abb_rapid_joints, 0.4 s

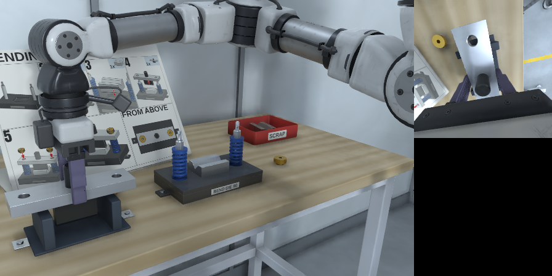R joints -1 102 -95 99 101 -84 9, 573 399 795, 0 -1 -100, -100 0 0, 54. Torso joints 499. Base. Camera 1 538 1061, 78 -54 -31, -56 -83 2
MoveAbsJ [-0.9,102.3,-94.8,99.1,101.3,-83.8,9.0], vmax, fine, tool0;
g_MoveTo 53.8;
Set_torso [499.5];
Set_base [0.0,0.0,0.0];

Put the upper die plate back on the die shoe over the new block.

MoveAbsJ [1.5,108.3,-87.5,98.0,108.1,-90.1,7.2], vmax, fine, tool0;
g_MoveTo 41.9;
Set_base [-0.1,0.0,0.0];
